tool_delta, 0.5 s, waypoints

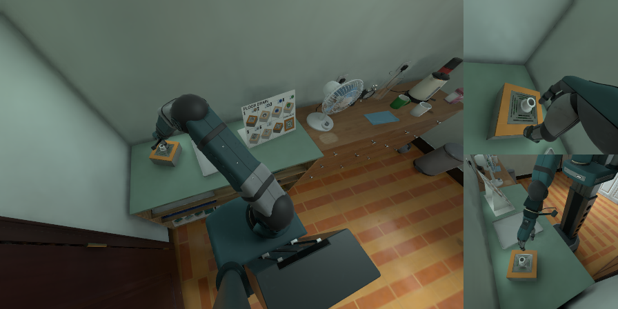R -395 731 528, -1 100 0, -75 -1 66, 34, tips 15 13 124, 16 81 126, 6 43 74. Base. Camera 1728, 0 85 53, 100 0 0

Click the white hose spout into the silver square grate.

R500451474501500500501t500500500i500500500m500500500 B500500500
